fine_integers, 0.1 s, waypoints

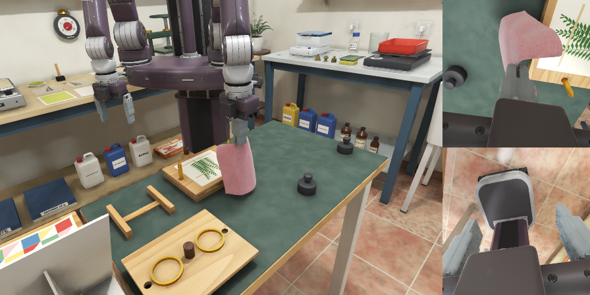R 328 -121 160, 0 0 -100, 0 -100 0, 94. L 414 321 164, -1 0 -100, -54 -84 0, 2. Base. Camera 1038 473 490, -83 -28 -48, -29 96 -5
32823,-12128,16010,31404,2,-26,9400,41389,32069,16400,-30138,8784,100,215,0,0,0

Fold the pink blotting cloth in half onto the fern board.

32757,-12181,16023,31414,1,-16,9400,42892,30946,15930,-30149,8790,20,349,52,-62,1
